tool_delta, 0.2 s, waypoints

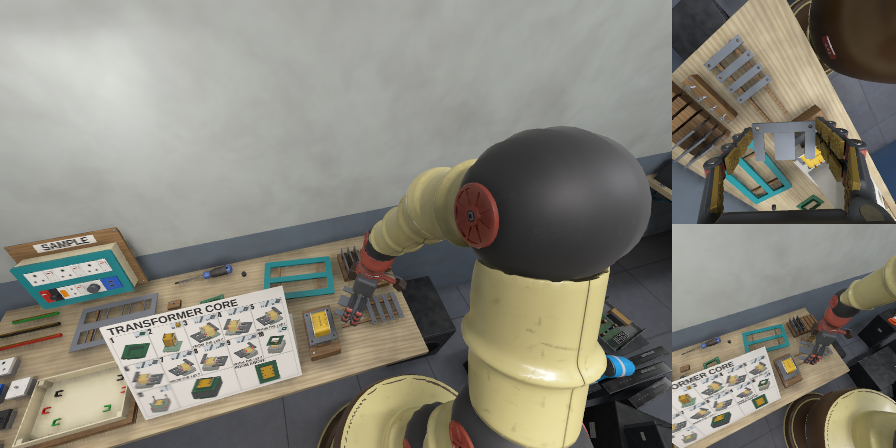R 56 761 360, -17 98 -5, -32 -10 -94, 95. Base. Camera 1665, 0 75 66, 100 0 0

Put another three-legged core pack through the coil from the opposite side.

R498507509504508484495 B500500500
